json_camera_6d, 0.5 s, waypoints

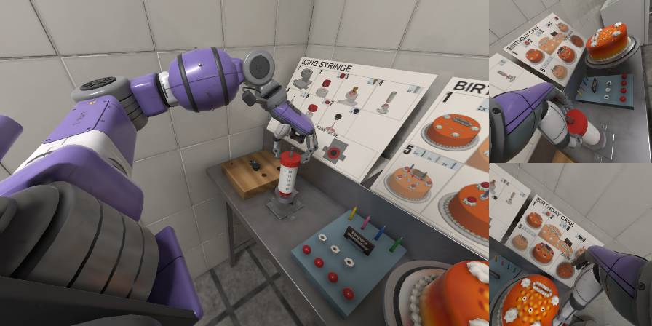R 360 39 73, 0 81 58, 85 -31 43, 96, tips 15 -12 123, 21 106 124, 4 106 125, -13 107 122. L 121 -18 482, -1 81 58, -98 -13 17, 45, tips 15 -14 124, 24 -75 126, 6 -74 125, -10 -44 56. Base. Head 58 35. Camera 460, 0 -82 -58
{"right": {"position": [0.360, 0.039, 0.073], "rotation": [-0.530, -0.492, 0.691, 0.848, -0.307, 0.431], "gripper": 0.096, "thumb": [0.015, -0.012, 0.123], "index": [0.021, 0.106, 0.124], "middle": [0.004, 0.106, 0.125], "ring": [-0.013, 0.107, 0.122]}, "left": {"position": [0.121, -0.018, 0.482], "rotation": [-0.219, 0.566, -0.795, -0.976, -0.132, 0.175], "gripper": 0.045, "thumb": [0.015, -0.014, 0.124], "index": [0.024, -0.075, 0.126], "middle": [0.006, -0.074, 0.125], "ring": [-0.010, -0.044, 0.056]}, "base": [0.000, 0.000, 0.000], "head": [1.013, 0.617]}

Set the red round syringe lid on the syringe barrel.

{"right": {"position": [0.361, 0.039, 0.073], "rotation": [-0.530, -0.491, 0.691, 0.848, -0.307, 0.432], "gripper": 0.096, "thumb": [0.015, -0.012, 0.123], "index": [0.021, 0.106, 0.124], "middle": [0.004, 0.106, 0.125], "ring": [-0.013, 0.107, 0.122]}, "left": {"position": [0.122, -0.015, 0.481], "rotation": [-0.941, 0.198, -0.276, -0.339, -0.544, 0.767], "gripper": 0.030, "thumb": [0.016, -0.031, 0.122], "index": [0.023, -0.067, 0.124], "middle": [0.006, -0.066, 0.123], "ring": [-0.010, -0.043, 0.056]}, "base": [0.000, 0.000, 0.000], "head": [1.012, 0.618]}
